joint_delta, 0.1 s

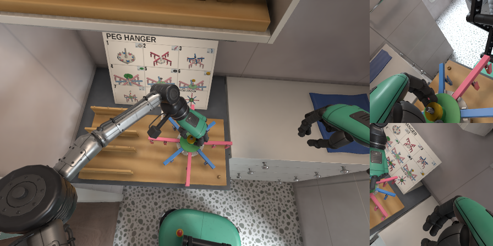R joints 108 49 -89 115 -97 68 -140, 451 -67 360, -1 0 -100, 86 50 -1, 10, tips 15 34 124, 24 59 125, 7 59 125, -10 40 66, -21 39 59. L joints 84 52 -97 82 124 -70 -82, 465 199 143, -1 3 -100, 22 97 2, 28, tips 16 -26 124, 23 -70 125, 6 -70 125, -10 -42 56, -22 -42 51. Torso joints 397. Base. Camera 257 215 747, 40 2 -92, 18 -98 6

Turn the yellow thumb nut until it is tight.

R501501501500501501499499t500500500i500500500m500500500r500500500l500500500 L528590461633426682770503t500502500i500501500m500500500r500501500l500500500 T499
